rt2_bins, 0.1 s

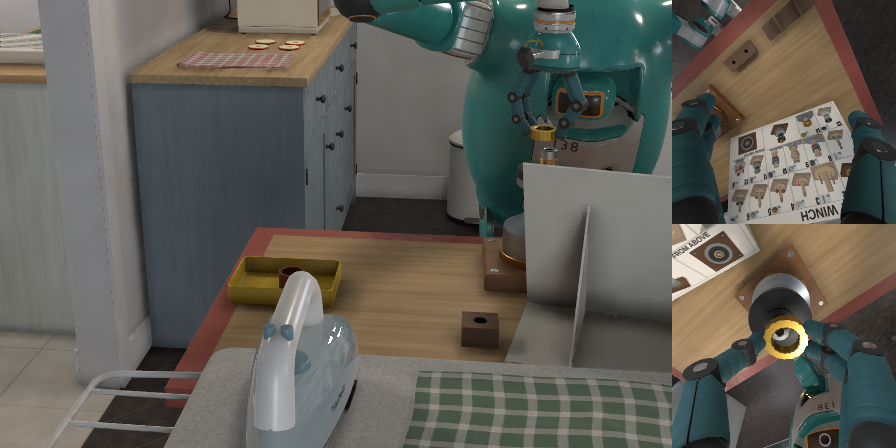R 407 -156 246, 0 0 -100, -69 -72 0, 35, tips 0 -26 145, 12 26 146, -12 26 146. L 479 151 303, 0 0 -100, 75 67 0, 126, tips 0 75 145, 12 -74 147, -12 -74 147. Camera 1777 -532 610, -93 4 -35, 4 100 0

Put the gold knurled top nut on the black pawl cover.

0 128 128 123 128 127 132 215 128 128 128 128 128 128 128 128 128 128 128 128 128 128 128 0 128 128 128 128 128 128 128 128 128
